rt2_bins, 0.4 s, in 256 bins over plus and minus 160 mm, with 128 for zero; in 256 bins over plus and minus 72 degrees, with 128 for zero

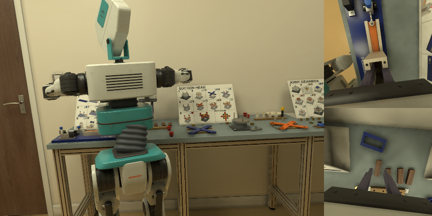R 491 -234 62, 0 0 -100, -38 -93 0, 42. L 363 74 60, 0 1 -100, 95 -31 0, 24. Base. Camera -1137 151 434, 94 -28 -18, -30 -95 -5

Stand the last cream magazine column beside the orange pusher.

0 128 128 128 128 128 128 172 128 128 121 128 128 128 255 128 128 128
